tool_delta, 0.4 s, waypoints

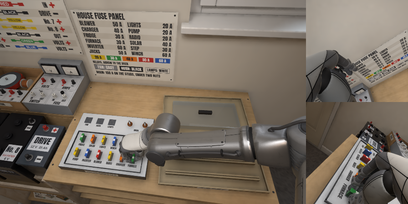R -97 658 285, -6 100 -1, -99 -5 13, 2, tips 17 39 134, 27 58 136, 6 58 135, -11 46 60. L -246 92 438, 0 100 0, -2 0 -100, 104, tips 9 10 133, 25 -112 135, 7 -113 135, -11 -113 131. Base. Camera 711, -2 76 65, 100 3 0

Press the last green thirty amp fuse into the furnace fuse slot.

R500501499500500500501t500499499i500500500m500501500r500500500 L500500500 B500500500
